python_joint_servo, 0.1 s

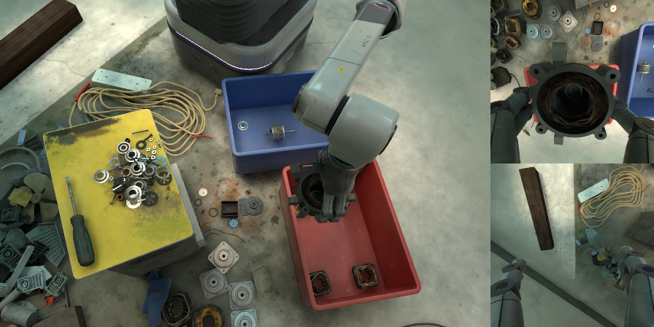R joints 74 53 -34 106 68 -111 -55, 692 -392 652, 0 0 -100, 0 100 0, 126, tips 0 -75 146, 12 74 147, -12 74 147. L joints 28 42 9 93 40 -93 35, 575 617 436, 4 4 -100, -77 -64 -6, 84, tips 0 52 146, 12 -49 147, -12 -48 147. Torso joints 5. Camera 850 593 1037, -36 -21 -91, -59 81 4
right.servo_j([1.294, 0.930, -0.586, 1.853, 1.184, -1.935, -0.954])
right.gripper.move(0.126)
right.move_thumb(0.000, -0.075, 0.146)
right.move_index(0.012, 0.074, 0.147)
right.move_middle(-0.012, 0.074, 0.147)
left.servo_j([0.492, 0.731, 0.163, 1.629, 0.692, -1.622, 0.609])
left.gripper.move(0.084)
left.move_thumb(0.000, 0.052, 0.146)
left.move_index(0.012, -0.049, 0.147)
left.move_middle(-0.012, -0.048, 0.147)
torso.move(0.005)

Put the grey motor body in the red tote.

right.servo_j([1.292, 0.931, -0.586, 1.853, 1.184, -1.933, -0.955])
left.servo_j([0.436, 0.721, 0.215, 1.614, 0.679, -1.587, 0.622])
left.gripper.move(0.069)
left.move_thumb(0.000, 0.021, 0.142)
left.move_index(0.012, -0.023, 0.144)
left.move_middle(-0.012, -0.022, 0.144)
